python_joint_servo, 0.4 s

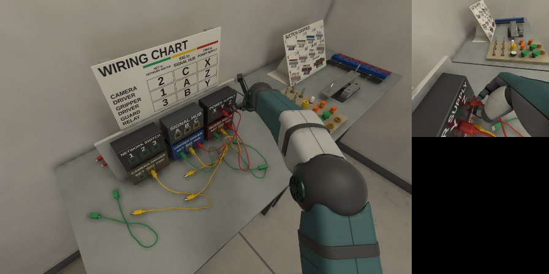R joints -56 49 60 33 79, 467 663 163, -27 66 -70, 92 -4 -38, 2, tips 14 35 123, 17 59 125, 7 45 63. Torso joints 598. Base. Head 53 49. Camera -12 235 698, 40 53 -75, 79 -61 0
arm.servo_j([-0.974, 0.857, 1.049, 0.579, 1.376])
arm.gripper.move(0.002)
arm.move_thumb(0.014, 0.035, 0.123)
arm.move_index(0.017, 0.059, 0.125)
arm.move_middle(0.007, 0.045, 0.063)
torso.move(0.598)
base.move(0.000, 0.000, 0.000)
head.move(0.918, 0.849)

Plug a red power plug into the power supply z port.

arm.servo_j([-0.979, 0.871, 1.031, 0.580, 1.405])
arm.gripper.move(0.000)
arm.move_thumb(0.021, 0.070, 0.105)
arm.move_index(0.023, 0.023, 0.104)
